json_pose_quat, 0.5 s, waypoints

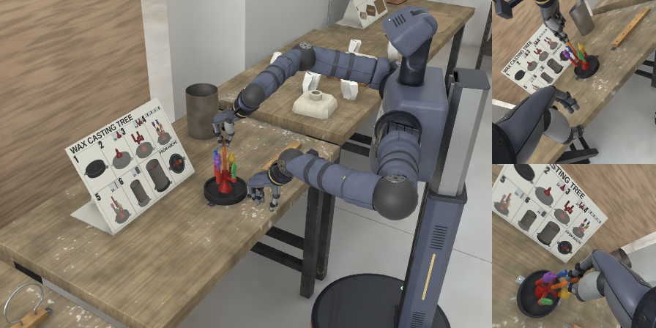R 597 62 1001, 0 -6 -100, 95 -32 2, 0, tips 15 38 124, 24 50 126, 5 56 125, -10 43 56, -22 42 51. L 405 302 963, 1 0 -100, -82 57 -1, 30, tips 15 -24 124, 24 -69 126, 6 -70 125, -10 -41 66, -21 -39 60. Base. Camera 160 1525 1887, 20 -82 -54, -97 -24 0
{"right": {"position": [0.597, 0.062, 1.001], "rotation": [0.024, 0.813, 0.581, -0.019], "gripper": 0.000, "thumb": [0.015, 0.038, 0.124], "index": [0.024, 0.050, 0.126], "middle": [0.005, 0.056, 0.125], "ring": [-0.010, 0.043, 0.056], "little": [-0.022, 0.042, 0.051]}, "left": {"position": [0.405, 0.302, 0.963], "rotation": [0.002, -0.464, 0.886, -0.002], "gripper": 0.030, "thumb": [0.015, -0.024, 0.124], "index": [0.024, -0.069, 0.126], "middle": [0.006, -0.070, 0.125], "ring": [-0.010, -0.041, 0.066], "little": [-0.021, -0.039, 0.060]}, "base": [0.000, 0.000, 0.000]}

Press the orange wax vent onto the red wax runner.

{"right": {"position": [0.597, 0.062, 0.997], "thumb": [0.014, 0.049, 0.120], "index": [0.024, 0.048, 0.125], "middle": [0.005, 0.046, 0.120], "ring": [-0.011, 0.043, 0.055], "little": [-0.021, 0.041, 0.051]}, "left": {"position": [0.405, 0.301, 0.963]}}
